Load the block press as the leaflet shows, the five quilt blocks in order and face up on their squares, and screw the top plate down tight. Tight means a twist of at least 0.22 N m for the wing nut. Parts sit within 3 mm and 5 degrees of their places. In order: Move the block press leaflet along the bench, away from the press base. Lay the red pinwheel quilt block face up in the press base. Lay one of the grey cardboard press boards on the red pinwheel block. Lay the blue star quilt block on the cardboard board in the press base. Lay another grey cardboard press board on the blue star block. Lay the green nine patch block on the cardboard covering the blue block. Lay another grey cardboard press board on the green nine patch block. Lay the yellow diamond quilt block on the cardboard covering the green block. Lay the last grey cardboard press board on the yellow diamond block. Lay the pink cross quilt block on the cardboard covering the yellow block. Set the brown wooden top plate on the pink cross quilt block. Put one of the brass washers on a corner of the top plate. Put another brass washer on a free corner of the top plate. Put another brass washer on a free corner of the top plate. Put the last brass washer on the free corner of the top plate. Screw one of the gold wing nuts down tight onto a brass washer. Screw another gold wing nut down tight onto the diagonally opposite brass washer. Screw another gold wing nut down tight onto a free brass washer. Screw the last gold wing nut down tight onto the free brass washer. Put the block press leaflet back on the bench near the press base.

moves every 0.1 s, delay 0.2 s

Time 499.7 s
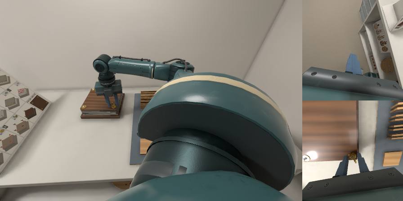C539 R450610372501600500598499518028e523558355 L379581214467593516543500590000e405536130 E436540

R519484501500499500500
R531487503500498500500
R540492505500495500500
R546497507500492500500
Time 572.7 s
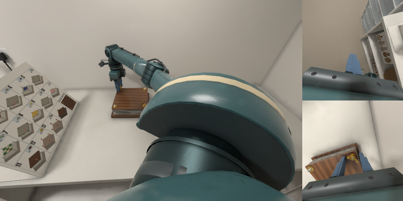C539 R449613412500600501498499600041e500558354 L379582214467593516543500590000e405536130 E436540

hold
hold
hold
R500500500500500500493
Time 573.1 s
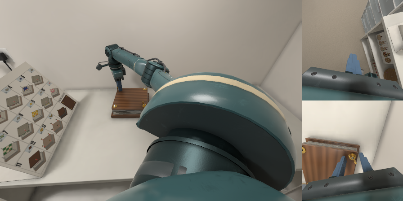C539 R449612411499600501462499593041e500558354 L379582214467593516543500590000e405536130 E436540

hold
R500500500500500500493
R500500500500500500493
R500500500500500500493
R500500500500500500493
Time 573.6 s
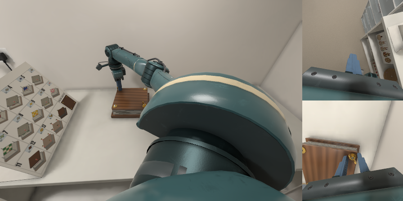C539 R449612411499600501462499593029e500558354 L379582214467593516543500590000e405536130 E436540

R500500500500500500493
R500500500500500500493
R500500500500500500494
hold
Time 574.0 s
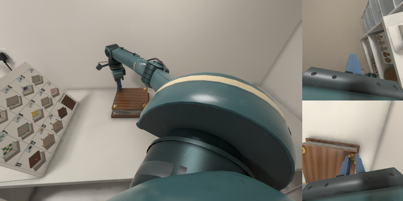C539 R449612411499600501462499592015e500558354 L379582214467593516543500590000e405536130 E436540

hold
hold
R500500500500512500500
R500501500500533500500e502499501
R500501500500547500500
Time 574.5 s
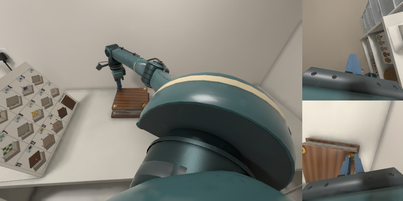C539 R449612411499600501464499593013e500558354 L379582214467593516543500590000e405536130 E436540

R501500500500552500500
R501500500500553500500
R501500500500553499500
R501500500500553499500
